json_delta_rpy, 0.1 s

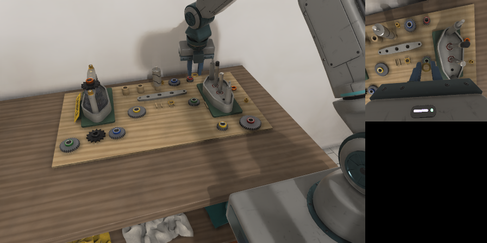R 662 142 144, 24 -3 -97, -12 -99 0, 24. Base. Camera -132 403 613, 74 -20 -64, -27 -96 -1

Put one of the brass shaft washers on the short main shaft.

{"arm": {"position": {"x": -2.8, "y": -20.0, "z": 6.2}, "grip": 0.00}}
